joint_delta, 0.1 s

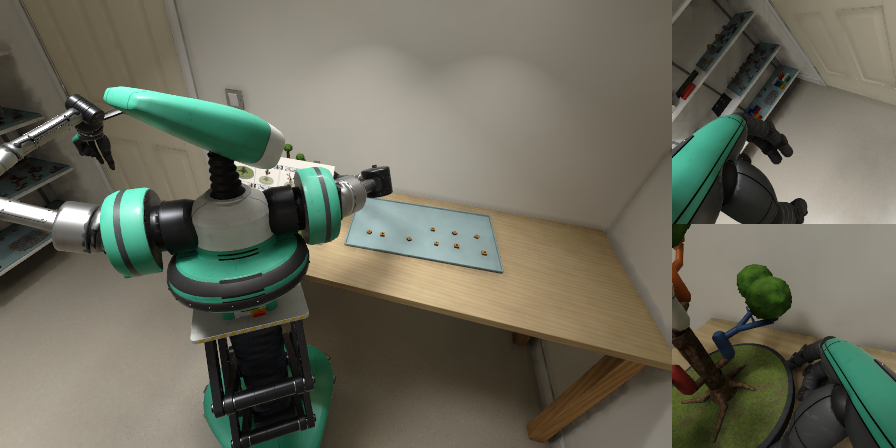R joints 77 57 -99 70 134 -8 11, 659 -304 14, 28 67 -68, 92 -39 0, 68, tips 16 -11 122, 15 100 125, 7 44 74, -10 40 66, -21 40 59. L joints -8 110 36 115 81 -84 67, 475 368 331, 0 1 -100, -85 -53 0, 45, tips 15 -16 124, 24 -76 125, 6 -77 125, -10 -40 66, -21 -39 59. Torso joints 243. Base. Camera -587 -48 835, 73 -24 -63, -29 -96 3

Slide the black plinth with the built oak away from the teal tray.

R519478472489494511524484t502504501i501493502m500500499r500500500l500500499 L499500500499500501499501t500500500i500500500r500500500l500500500 B500500500
